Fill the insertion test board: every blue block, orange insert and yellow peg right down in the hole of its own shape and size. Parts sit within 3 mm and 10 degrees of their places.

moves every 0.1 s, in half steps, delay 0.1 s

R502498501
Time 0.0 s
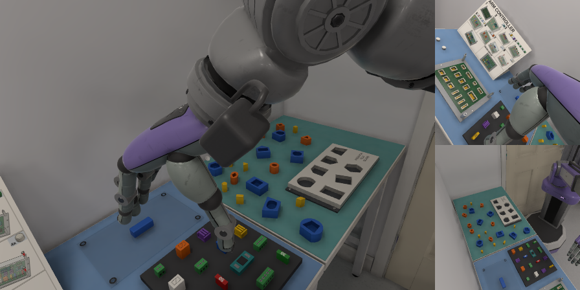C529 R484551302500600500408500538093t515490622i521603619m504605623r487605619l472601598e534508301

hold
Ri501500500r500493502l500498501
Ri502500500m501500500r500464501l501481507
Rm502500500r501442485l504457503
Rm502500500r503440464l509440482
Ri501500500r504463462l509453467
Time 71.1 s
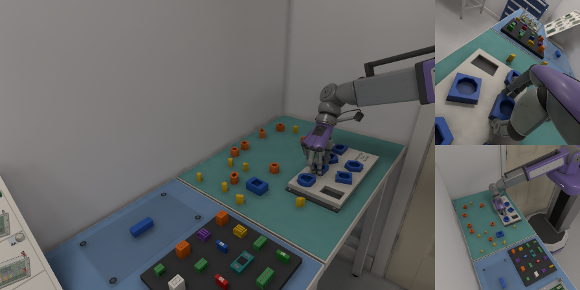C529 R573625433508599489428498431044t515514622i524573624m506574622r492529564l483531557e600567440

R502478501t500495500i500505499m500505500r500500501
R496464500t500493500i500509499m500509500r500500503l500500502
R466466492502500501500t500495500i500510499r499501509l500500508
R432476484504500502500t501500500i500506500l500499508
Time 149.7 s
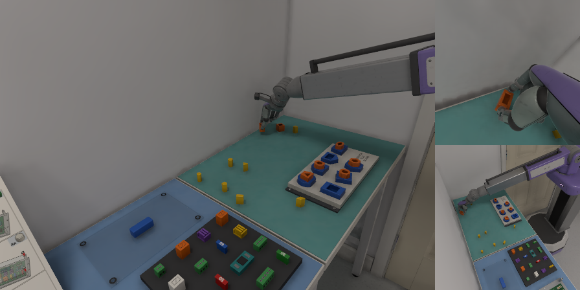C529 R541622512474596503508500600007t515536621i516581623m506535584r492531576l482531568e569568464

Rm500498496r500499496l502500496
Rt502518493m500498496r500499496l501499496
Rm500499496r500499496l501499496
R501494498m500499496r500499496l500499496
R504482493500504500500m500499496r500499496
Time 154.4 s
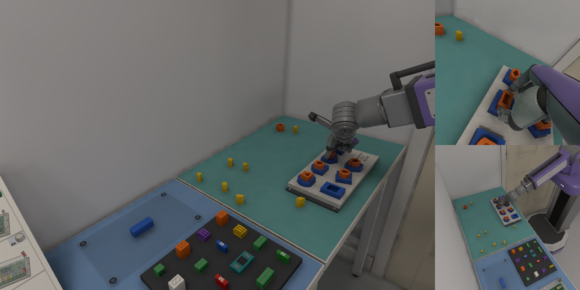C529 R586622446481596520570499572006t516536621i515581623m507533570r492528564l483531556e595564399

Rt500499500i500501500r499500500
Rr500501500
R500502500t500498500r500501500
R499496502t499497501i500499500
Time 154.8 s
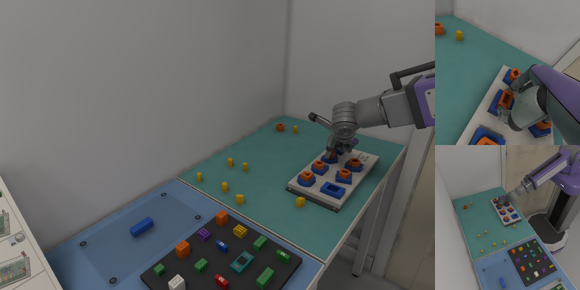C529 R586622446481596520570499572007t516536621i515584623m507533570r492528565l483531557e595564399

R500480500t499494501i500502500r500500499
R501464507500496500500i500503500
R491466536496486498500t500496500m500500504r500500502l500500502
R479480572496476496500t500493500i500501500m500502508r499500503l500500506
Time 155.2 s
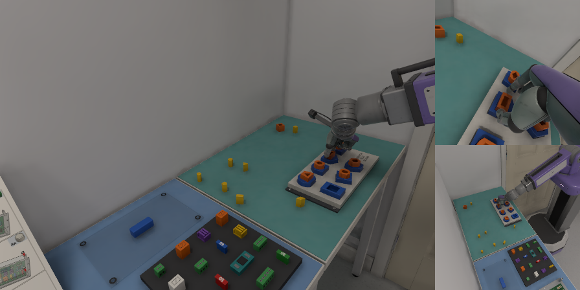C529 R586619446481596520569499572013t515531622i515585623m507533570r492529565l483531557e595561399

R469492603495466493500t500490500m500502509r499501509l500499507
R467498615495460493500t500489500i500499500m500503509l500501508
R465498619496456491500i499498500m500502507r500501504l500501504
R464500616496452489500i499497500m500501506r500501503l500501503
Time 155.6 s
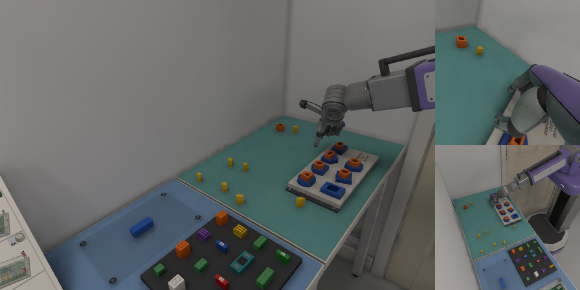C529 R580617467482598510550500587026t515520622i515585623m507535581r492529574l482531565e592559421

R464500612496450489500i500497500m500501502r500501503l500501502
R464502607496448489500m500501502l500501502
R462502606499448488500i500498500m500500502r500501502l500501504
R462502606501450489500i500498500
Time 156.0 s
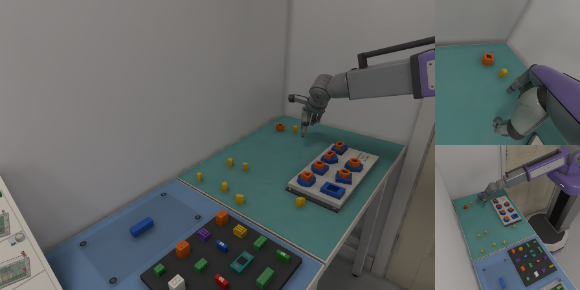C529 R573617489489599501517500599027t515517622i515582623m507536585r492531577l482532567e590560443

R463502609501452489500i500497500
R464500607501456489500i500497500
R465500601502460492500
R469506585503468495500
